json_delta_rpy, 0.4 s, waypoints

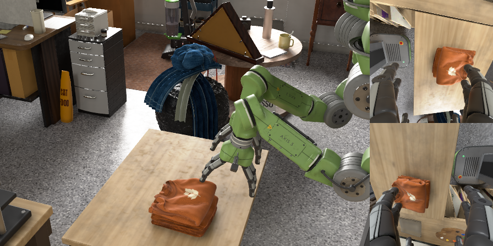R 400 -23 224, 17 7 -98, -98 -1 -17, 126, tips 19 -74 147, 18 74 146, -18 74 147, -18 -74 147. L 395 142 224, 17 -6 -98, 98 3 17, 126, tips 18 74 147, 18 -74 147, -18 -74 147, -18 74 147. Base. Camera 254 1173 1024, 22 -83 -50, -97 -26 1

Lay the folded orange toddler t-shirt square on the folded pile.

{"done": true}
